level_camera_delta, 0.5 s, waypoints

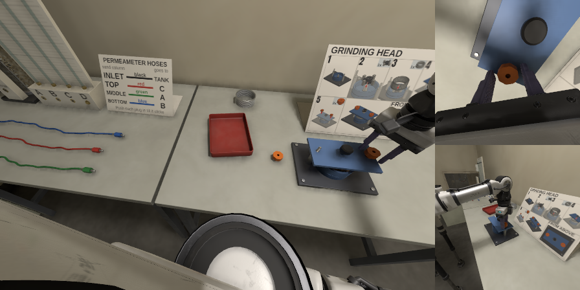R 448 389 280, 0 100 0, -53 0 85, 46. Base. Camera 490, 0 78 62, 100 0 0

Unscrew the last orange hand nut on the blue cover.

R500501500500629500500 B500500500
